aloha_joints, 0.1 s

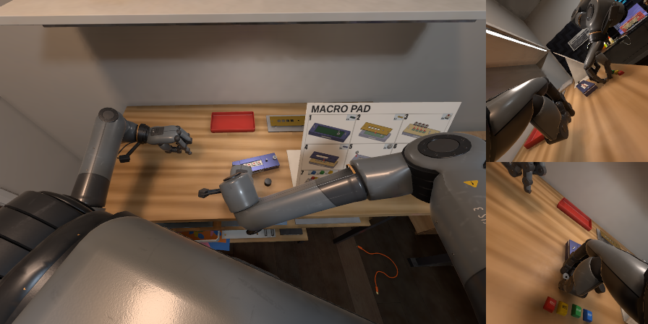R joints 81 16 -109 113 28 -75 118, 376 151 17, 0 0 -100, 96 28 0, 11, tips 16 31 124, 24 57 125, 6 59 125, -14 43 56. L joints -13 31 29 106 102 -87 -71, 420 359 66, 25 -47 -85, -40 75 -53, 0, tips 23 -44 81, 23 -47 124, 6 -44 75, -13 -41 67. Torso joints 633. Head 22 56. Camera 116 27 595, 52 21 -83, 37 -93 0
[-0.235, 0.539, 0.500, 1.858, 1.785, -1.524, -1.245, 0.00, 0.023, -0.044, 0.081, 0.023, -0.047, 0.124, 0.006, -0.044, 0.075, -0.013, -0.041, 0.067, 1.411, 0.285, -1.897, 1.975, 0.487, -1.317, 2.062, 0.11, 0.016, 0.031, 0.124, 0.024, 0.057, 0.125, 0.006, 0.059, 0.125, -0.014, 0.043, 0.056, 0.633, 0.382, 0.978]

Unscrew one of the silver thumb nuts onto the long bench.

[-0.235, 0.539, 0.500, 1.858, 1.785, -1.524, -1.245, 0.00, 0.023, -0.044, 0.081, 0.024, -0.046, 0.123, 0.006, -0.044, 0.075, -0.013, -0.041, 0.067, 1.410, 0.284, -1.897, 1.973, 0.488, -1.317, 2.062, 0.19, 0.016, 0.026, 0.124, 0.025, 0.063, 0.125, 0.006, 0.062, 0.124, -0.013, 0.042, 0.057, 0.633, 0.382, 0.978]
